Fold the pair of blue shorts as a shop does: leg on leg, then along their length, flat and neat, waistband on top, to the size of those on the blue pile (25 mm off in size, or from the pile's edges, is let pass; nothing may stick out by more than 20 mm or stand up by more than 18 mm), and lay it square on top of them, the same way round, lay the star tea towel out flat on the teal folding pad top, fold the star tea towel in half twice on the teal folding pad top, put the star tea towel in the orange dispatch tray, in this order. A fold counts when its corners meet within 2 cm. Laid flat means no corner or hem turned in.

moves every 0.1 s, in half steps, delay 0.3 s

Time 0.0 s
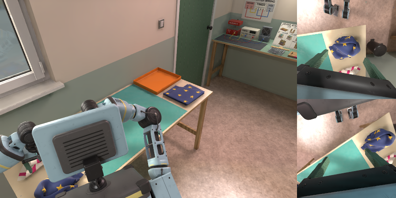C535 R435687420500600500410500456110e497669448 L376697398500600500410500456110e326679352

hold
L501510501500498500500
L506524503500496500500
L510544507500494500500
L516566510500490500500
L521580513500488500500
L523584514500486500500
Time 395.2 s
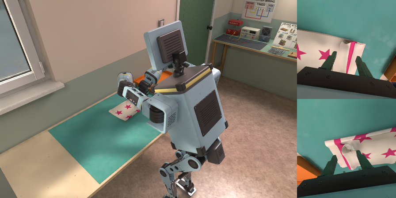C535 R477756599481594530432509428059e540677632 L455757619506600506569491572059e457684541

R479500490501500499496 L479500487503500500496
R479500490 L477500486
R477500492500498500496 L480500486501500499496
R480504489 L481504485
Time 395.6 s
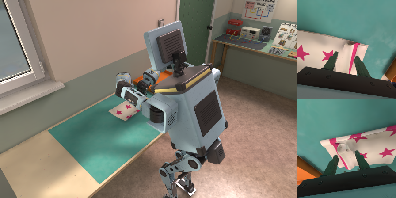C535 R473756597481594530432509428052e537677629 L452757617506600508568490573052e453684538

R482510487500500500496 L484510485500500500496
R483514486 L484514485
R486514486500500500496 L484514485500500500496e489498489
R487514487 L487516487
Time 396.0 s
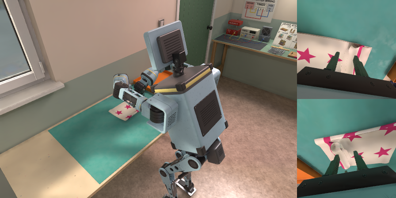C535 R468756595481594530432510427044e534678626 L448757614506599509568489573044e450683534

R490516490501500501496 L490518487500500500496
R494520494 L494524492
R499524496500500500496 L497524494500500500496
R499520499 L501520499
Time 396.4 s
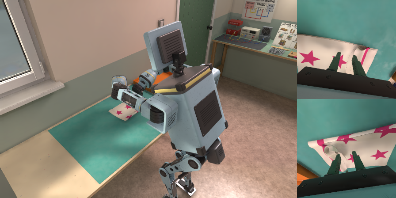C535 R465759592482594530432510427036e530681622 L444760611506599509568489573036e447684532

R499512501500500500496 L500512500500500500496
R500506500 L500506500
R500502500500500500496 L500502500500500500496
hold
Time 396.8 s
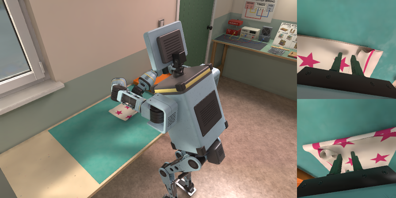C535 R464764591481593530432510427028e529684621 L444765609506599509568489573028e447687531

R500500500500500500496 L500500500500500500496
hold
R500500500500500500496 L499500501500500500496
hold
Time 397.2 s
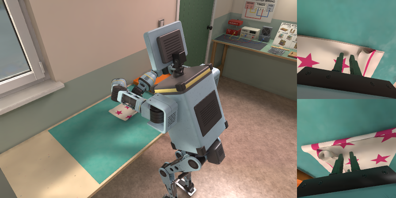C535 R464764591481593530432510427020e529684621 L444766609507599509568489573020e447687531

R500500500500500500497 L500500500500500500497
R501502501 L501498501
L500498506
R504504504 L503500511
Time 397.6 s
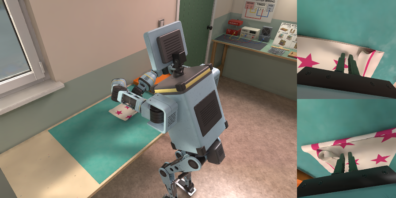C535 R464764591481593530432510427012e529684621 L444766609507599509568489573012e447687532

R507504507 L506504514500500503500
R513504510e507492507 L509502514
R514502511500500500503 L511500514500500500503
R513500513500500500503 L510502513500500500503
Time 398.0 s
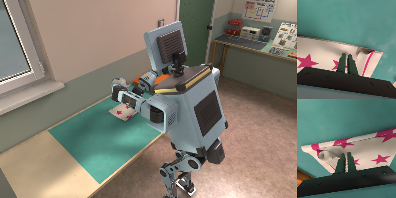C535 R465765591481593530432510427008e529685621 L444766611507599509568489573008e448688533

R511502514500500500497 L511506511500500500497
R510500515500500500497 L511500514
R511500514500500500504 L513498515
R513498513 L514500514
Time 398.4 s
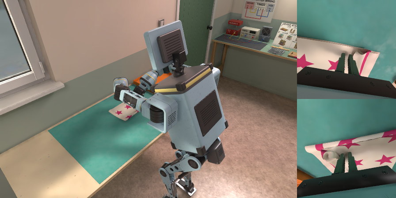C535 R467765593482593530432510427011e531683623 L446766613506599509568490573011e451689535

R511498514 L513500513
R511498514 L511498511
R511498514 L513498513
R513498513 L513500513
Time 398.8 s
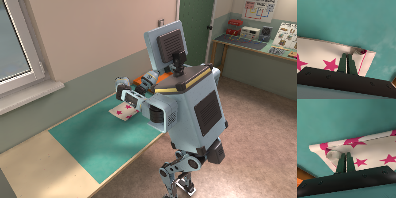C535 R470765597481593530432510427004e534683626 L449766617506599509568490572005e454690538

R511500511500500500497 L511500514
R511500511 L511500514
R511500511500500500507 L511500511
R513500513 L513500513
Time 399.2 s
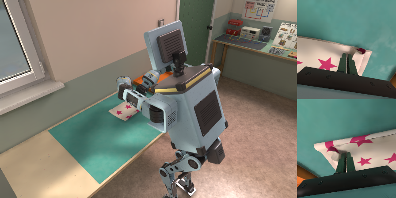C535 R472765599481593530432510427004e536682628 L451766619506599509568490573005e457691541

R514502514 L514500514
R514502514 L514502514
R510500513 L511502511
R507500510 L506500508500498500497
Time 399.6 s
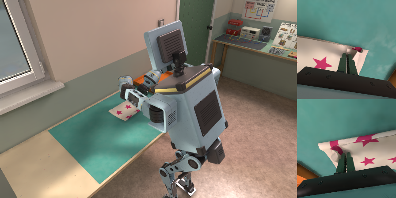C535 R475765602481593530432510427004e539681631 L454766622506599509568490573005e461692543

R507502507 L506500506
L503500503500500500505
hold
hold
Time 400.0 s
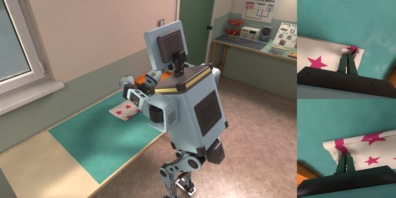C535 R477765605481593530432510427004e541681633 L456766625506599509568490573002e465693546

hold
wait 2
R501498501 L500496500
R503498503 L500492500
R506500506501500499500 L499486499499500501500
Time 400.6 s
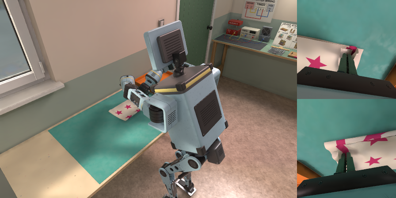C535 R478765605481593530432510427004e542681633 L456766625506599509568490573003e465693546

R506500508 L499482499
R507500510 L496480496497500500500
R509500508 L493482493496500501500
R510500507 L490488490e490482496
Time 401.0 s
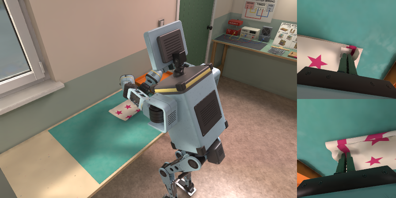C535 R479765606482593531432511427004e542681634 L456764625505600509568490573003e465692546

R509500506 L487494487499500501500
R509500506 L483494483499500501500
R509498506 L483492483497500503500
R510500507 L483494483
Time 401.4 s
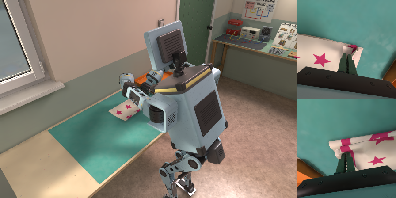C535 R480765608482593531432511427004e544681635 L455761623504600507568492573003e463689545

R511502508 L487498485499500501500
R514502508 L487504485499500501500
R517500508 L487510485497500503500
R516500507 L489510489
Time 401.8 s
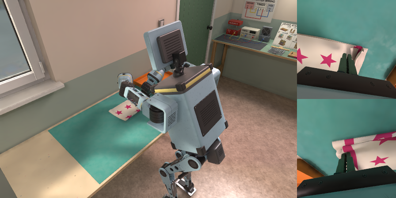C535 R482765609482593531432511427004e546680636 L451760619503600505568494573003e459687543

R510500504 L493506493
R504500501
hold
hold
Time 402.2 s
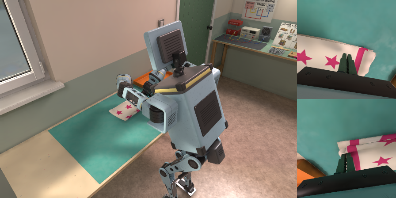C535 R485765611482593531432511427004e548680638 L449761617501600504568496573003e457687541

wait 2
R500494500 L499496499499502501507
R501486499500500500505 L497490497499502501522
R501478499499500501500 L496482496
R504474499497500503510 L494478494500500500514
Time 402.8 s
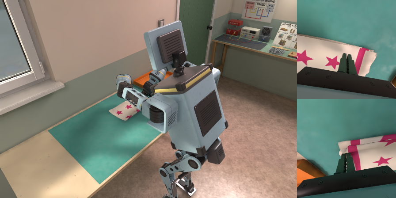C535 R486765611482593531432511427004e549680638 L449761616501600504568496573004e456687540

R506470494497500506500 L494476494501500501500
R508470491496500507529 L496476496501500501516
R510472490494500509500 L493476499503500503500
R510474490494500509528 L490478499504500504508e490476490
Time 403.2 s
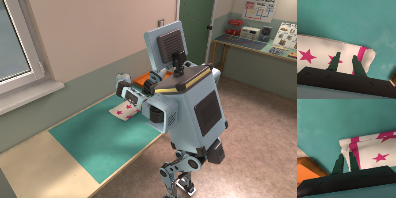C535 R486760610480593530432509427018e550678639 L447758615500600503569497573038e455684539

R508478491496500507500 L490480499504500504500
R507486493497500506500 L494486500
R506494497 L497494500
L499498501
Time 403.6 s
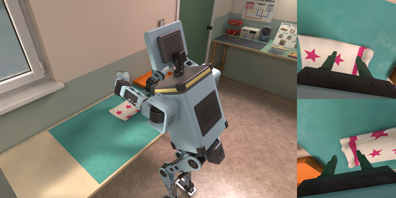C535 R488754608475593526432502427059e555675642 L446753615498600506569497573060e453680537

hold
hold
R500502500500494503500
R504502501501488504500e511494506
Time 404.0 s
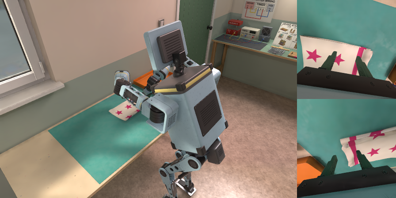C535 R489753608473593525432500427059e557674643 L445751615497600507569497573060e452679537

R510502504503480506500
R513502507503472508500
R513502507501468510500
R511504506501466510500
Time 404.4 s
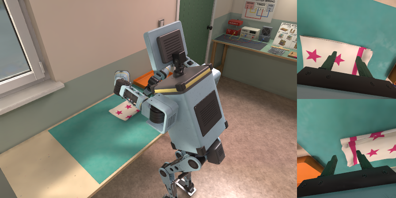C535 R490753608470592524436499423059e558674643 L445752615497600506569497572060e452679537

R510504504503466508500
R511504506504468510500
R510506507503468511500
R511508506501468510500
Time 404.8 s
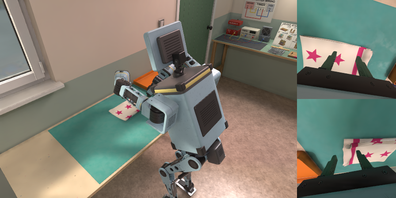C535 R492754609458589517457497410059e567674647 L445751615497600507569497572060e452679537

R510510504501468510500e540500508
R507508504501468510500
R509508503504468510500
R511512503504468510500e541516507
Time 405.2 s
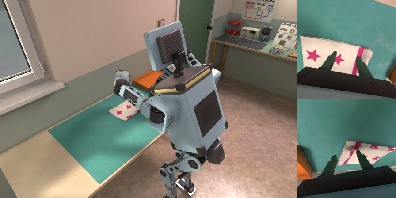C535 R495755610449585508480496402059e576676650 L445751615497600507569497573060e452679537

R511512503501468510500e544522507
R511508503501468510500e544522504
R508508500501476507500
R504502501501484504500e518508501
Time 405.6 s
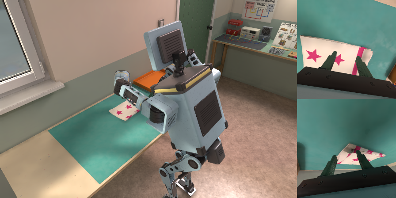C535 R497757611442581496504498400059e584677651 L445751615497600507569497573060e452679537

R504506499501492501500 L501504499500500500500
hold
hold
R500500500
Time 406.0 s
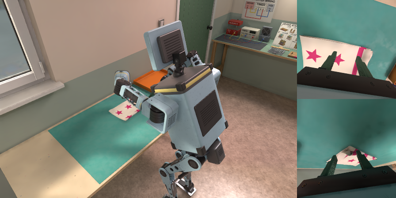C535 R498759611440579488520500402059e591680652 L445752615497600506569497573060e452679537

R500500500499500499497 L500502500500500500505
R497498500499504496500
R496496499499510493496 L504504501
R493496496499518490496 L507508504
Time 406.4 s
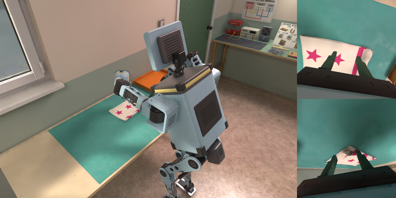C535 R498759611439579488520500402059e591681652 L445751615497600507569497573060e452679536

R493496493496526487496 L510510507497500500500
R493496493496530484496 L510510507
R491494494496530484496 L511510506497500500505
R489492494496528484496 L509510506
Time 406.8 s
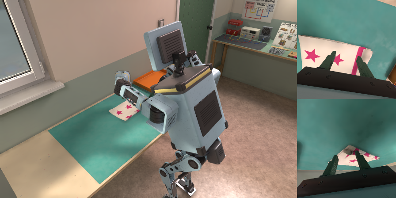C535 R497758610443582492511498401051e589680652 L446752616497600507569497573065e452679537

R490492493497528483496 L510510507499500499503
R490492493497528483496 L511510506499498499500
R491494494496530484496 L513510504497498500503
R490492493496530484496 L511510506
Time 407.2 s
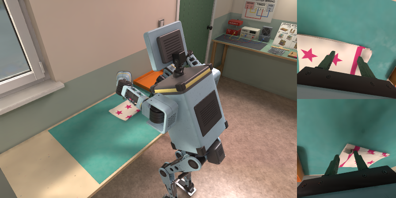C535 R496757609452588501488495401043e581679651 L449755617497600505569499573072e455681540

R490494493497528483496e453482485 L511510506
R490498493497528483496 L509510506
R491502494496528484496 L506508506
R493506493494528483496 L504512504
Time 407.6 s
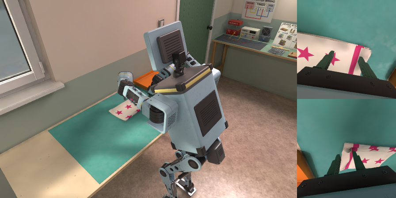C535 R494755608464593507466495406035e571677649 L451757618497600503568499573075e458683542

R491504494496530484496 L504508504499500501500
R491502494496530484496 L506508503
R493502493496528484496 L506508503
R493502493497528483496 L504510504
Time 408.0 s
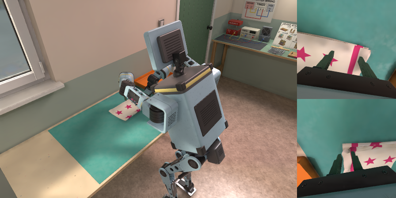C535 R492755606478597511446497416027e562675645 L452759619497600503568500573075e460685543

R490502493497528483496 L504510504
R490500493496530484496 L506508503
R490502493496528484496 L507510501
R493508493497518489496 L507518501
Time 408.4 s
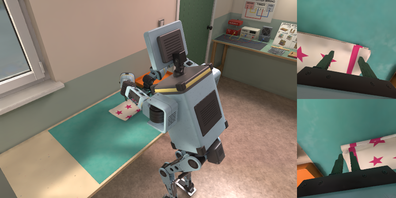C535 R490756605493599511429503429019e554676642 L454761620497600502568500573075e462686544

R493512493497510494496 L506524503
R496512496499504499497 L503522503
R497508500500502500497 L501516501
hold
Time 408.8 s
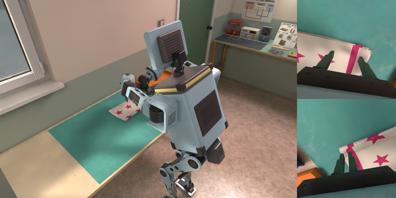C535 R488757603504600509419508442011e548678638 L455764620497600502568500573075e463688545

R500502500500500500497
R500500500
hold
hold
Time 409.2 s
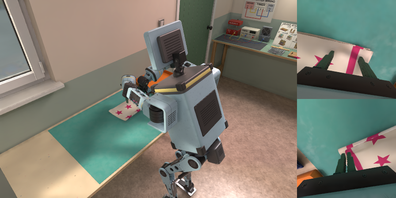C535 R488758603505600508418509443000e547679637 L455767621497600502568500573075e464691545

L500502500
L500504500
L500506500
L500506500
L500506500
L500504500
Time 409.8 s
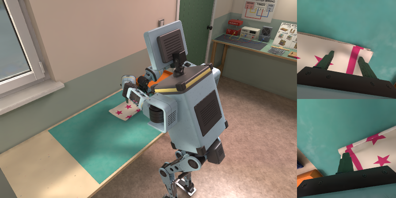C535 R488758603505600508418509443000e547679637 L455767621497600502568500573075e464691546

L500504500
L500506500
hold
hold
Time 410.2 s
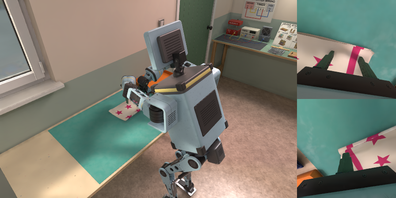C535 R488758603504600508418508443000e547679637 L455768621497600502568500573075e464692546

L499504499
hold
hold
hold
hold
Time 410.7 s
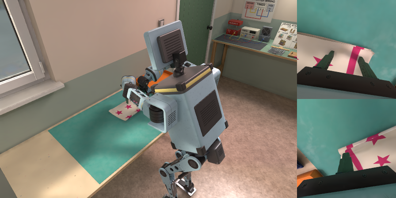C535 R488758603504600508418508443000e547679637 L455768621497600503568500573075e464692546

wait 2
R499504499
R497506500
R497510500e494498497
R497514500
R497514500501500501500
R497514500
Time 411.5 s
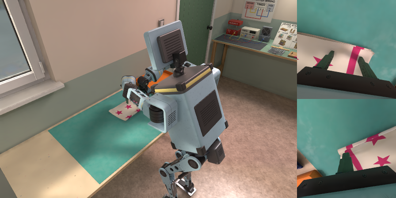C535 R487759603504600508418508443000e547679637 L455768621497600503568500573075e464692545

R500516500
R500516500
R499512501
R499508501
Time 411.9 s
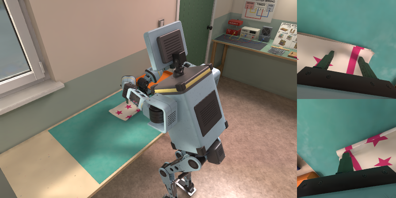C535 R487762603504600509418508443000e546680637 L455768621497600503568500573075e464692545

hold
hold
hold
R500504500
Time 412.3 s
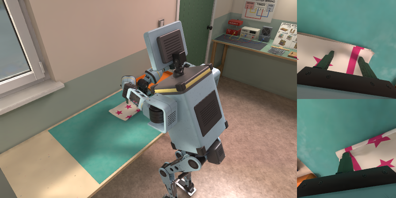C535 R487765603504600509418508443000e545682636 L455768621497600503568500573075e464692545

R501508501
R501510501501498499500
R500508500
R500506500500500500500
hold
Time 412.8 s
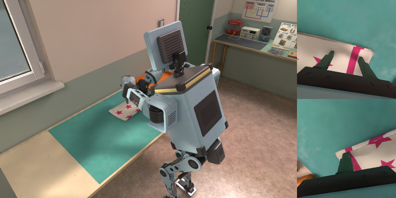C535 R487766603504600509418508443000e545682636 L455768621497600503568500573075e464692545

hold
hold
hold
hold
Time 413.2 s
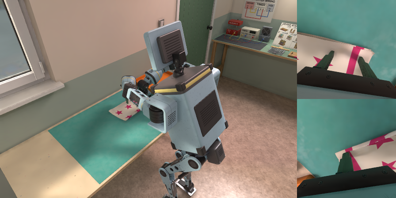C535 R487767603504599509419509443000e545683636 L455768621497600503568500573075e464692545

R500502500
hold
R500504500
hold
R499504501
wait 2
R500502500
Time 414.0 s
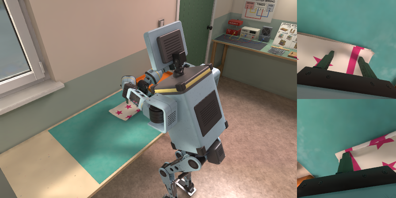C535 R487767603504599509419509443000e545683636 L455768621497600503568500573075e464692545

R500504500
hold
hold
R499502501
hold
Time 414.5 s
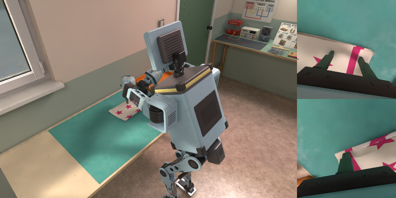C535 R487768603504599509419509443000e545683636 L455768621497600503568500573075e464692545

R500502500
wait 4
R503500503500500500507
R504500504500500500509
R504500504
R503502503500500500504
R503502503
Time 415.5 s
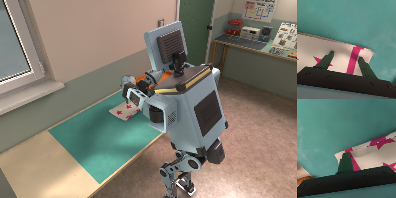C535 R487768603504599509419509443000e545684636 L455768621497600503568500573075e464692545

R503500503500500500504
R504500504
R503500503500500500504
R503500503
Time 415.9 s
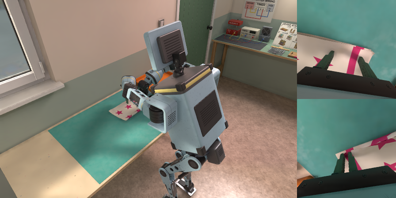C535 R488768604504599509419509443012e546683637 L455768621497600503568500573075e464692545

R503500503
R503500503
hold
hold
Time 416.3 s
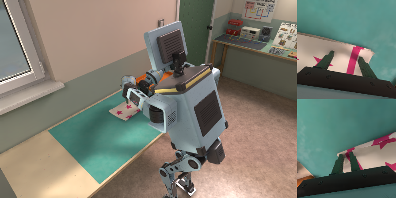C535 R489768604504599509419509443020e547683637 L455768621497600503568500573075e464692545

hold
R500496500500500500504
R501490501
R501480501
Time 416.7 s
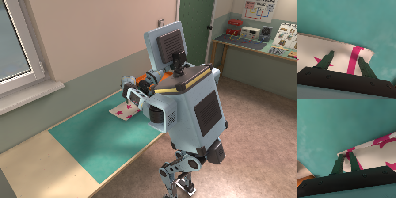C535 R489768605504599509419509443020e547683638 L455768621497600503568500573075e464692545

R500474500500498500507
R501478501501492504500
R504486501506484508506
R507490501507478513500
